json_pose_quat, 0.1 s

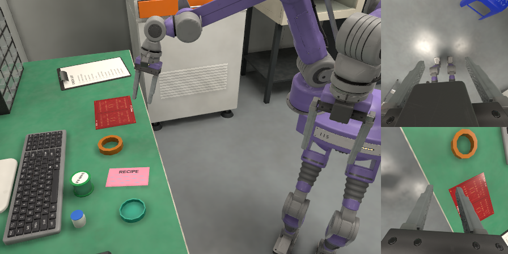R 344 -662 135, 27 -13 -95, 27 -94 21, 44. L 496 -57 279, 0 0 -100, 0 -100 0, 80. Camera 1049 -64 715, -68 -39 -62, -49 87 -1
{"right": {"position": [0.344, -0.662, 0.135], "rotation": [0.088, 0.976, 0.151, 0.126], "gripper": 0.044}, "left": {"position": [0.496, -0.057, 0.279], "rotation": [0.000, 1.000, 0.000, 0.000], "gripper": 0.080}}

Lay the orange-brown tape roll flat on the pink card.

{"right": {"position": [0.382, -0.682, 0.120], "rotation": [0.082, 0.983, -0.038, 0.157]}}
